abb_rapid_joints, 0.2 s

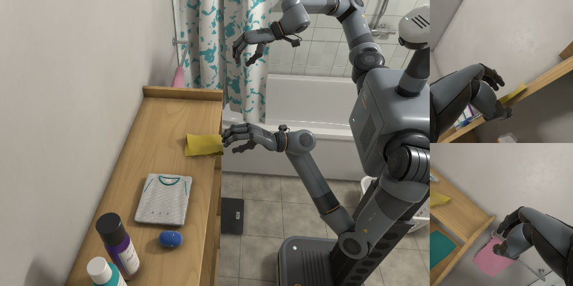R joints 76 105 -47 122 -96 51 -140, 532 -199 135, 41 8 -91, 89 16 42, 25, tips 17 26 124, 25 67 124, 6 68 124, -14 68 121. L joints 10 18 -38 126 -58 -62 61, 552 103 18, 85 13 -50, -49 -9 -86, 52, tips 17 -13 124, 27 -81 124, 6 -81 124, -16 -81 121. Torso joints 876. Camera 534 798 724, 7 -70 -71, -100 -10 0
T_ROB_R: MoveAbsJ [75.8,105.0,-47.3,121.8,-96.0,51.2,-139.7], vmax, fine, tool0;
T_ROB_R: g_MoveTo 24.9;
T_ROB_R: Set_thumb [16.6,26.1,123.7];
T_ROB_R: Set_index [25.4,67.4,124.4];
T_ROB_R: Set_middle [5.6,67.7,124.4];
T_ROB_R: Set_ring [-14.4,67.8,121.2];
T_ROB_L: MoveAbsJ [9.9,18.5,-38.2,126.0,-57.9,-62.2,60.5], vmax, fine, tool0;
T_ROB_L: g_MoveTo 51.8;
T_ROB_L: Set_thumb [16.8,-12.9,123.5];
T_ROB_L: Set_index [26.7,-81.2,124.2];
T_ROB_L: Set_middle [5.6,-81.1,124.5];
T_ROB_L: Set_ring [-15.6,-80.8,120.7];
Set_torso [876.0];

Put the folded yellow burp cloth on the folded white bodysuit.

T_ROB_R: MoveAbsJ [75.8,104.9,-47.3,121.8,-96.1,51.2,-139.7], vmax, fine, tool0;
T_ROB_R: Set_thumb [16.1,25.4,124.1];
T_ROB_R: Set_index [25.8,67.4,124.4];
T_ROB_R: Set_middle [5.6,67.3,124.5];
T_ROB_R: Set_ring [-14.9,67.8,121.1];
T_ROB_L: MoveAbsJ [9.9,18.6,-38.0,125.0,-58.1,-61.5,61.4], vmax, fine, tool0;
T_ROB_L: g_MoveTo 52.9;
T_ROB_L: Set_thumb [16.9,-12.6,123.5];
T_ROB_L: Set_index [27.1,-81.3,124.3];
T_ROB_L: Set_middle [5.6,-82.1,124.5];
T_ROB_L: Set_ring [-15.2,-81.1,120.7];
